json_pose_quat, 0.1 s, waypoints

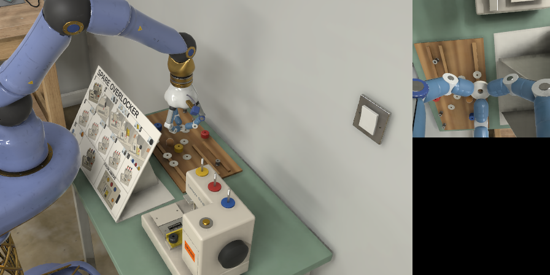R 442 -204 229, 1 0 -100, -67 74 0, 18, tips 0 -18 133, 15 8 133, -14 8 133. Base. Camera -288 -1024 1037, 57 56 -61, 72 -69 4
{"arm": {"position": [0.442, -0.204, 0.229], "rotation": [0.003, -0.358, 0.934, -0.001], "gripper": 0.018, "thumb": [0.000, -0.018, 0.133], "index": [0.015, 0.008, 0.133], "middle": [-0.014, 0.008, 0.133]}, "base": [0.000, 0.000, 0.000]}

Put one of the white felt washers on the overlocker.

{"arm": {"position": [0.429, -0.247, 0.249], "rotation": [-0.001, -0.329, 0.944, -0.003], "gripper": 0.003, "thumb": [0.000, -0.014, 0.129], "index": [0.007, 0.003, 0.127], "middle": [-0.007, 0.004, 0.128]}}
